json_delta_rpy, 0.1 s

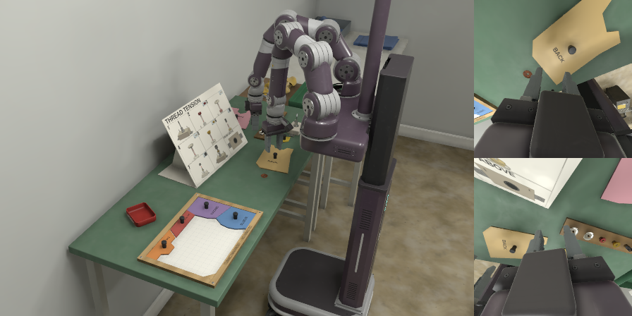R 428 -133 91, 0 0 -100, 48 -88 0, 42. L 281 17 90, 0 0 -100, -65 -76 0, 42. Base. Camera -282 1678 1122, 34 -78 -53, -91 -41 1

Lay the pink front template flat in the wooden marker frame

{"base": {"forward": 2.6, "left": -15.9, "turn_left": 0.0}}
